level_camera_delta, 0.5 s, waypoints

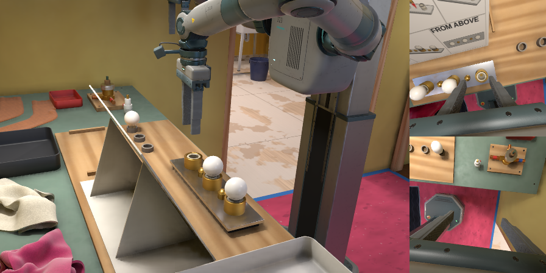R -95 265 1657, 0 100 0, -39 0 92, 128. L -19 401 1029, 0 100 0, -35 0 94, 61. Base. Camera 567, 2 39 92, 100 -4 0

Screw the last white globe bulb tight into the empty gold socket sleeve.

R500500500 L380504678500456500509 B500500500
